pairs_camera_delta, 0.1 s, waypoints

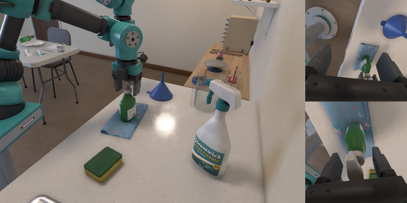R -93 -46 723, -5 86 51, 93 23 -29, 63. L -131 -255 872, -5 86 50, 97 17 -19, 94. Camera 1373, 5 -86 -51

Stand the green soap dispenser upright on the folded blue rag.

R: position x=-1 y=-23 z=-15 rotation rx=+0.0 ry=+0.1 rz=-0.2 grip=+20 | L: position x=+0 y=+0 z=+0 rotation rx=+0.3 ry=-0.1 rz=-0.2
